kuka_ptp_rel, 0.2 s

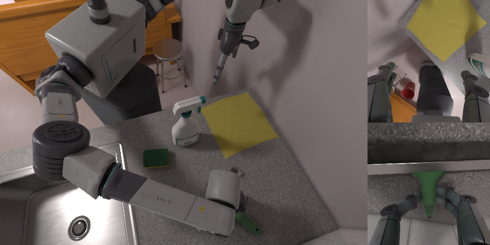R joints -49 146 41 60 -59 55 115, 799 -327 930, 36 -1 -93, 19 98 6, 23, tips 0 -20 145, 12 21 147, -12 21 147. L joints 139 27 -105 80 -60 97 -39, 560 77 1117, 0 0 -100, 0 -100 0, 126, tips 0 75 145, 12 -74 147, -12 -74 147. Torso joints 164. Camera 663 -423 1602, -23 41 -88, 88 47 -1

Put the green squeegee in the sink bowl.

R: GRIP(7.6)
R: SET_thumb({thumb_x 0.0, thumb_y 6.8, thumb_z -4.3})
R: SET_index({index_x 0.0, index_y -6.8, index_z -4.2})
R: SET_middle({middle_x 0.0, middle_y -6.3, middle_z -3.4})
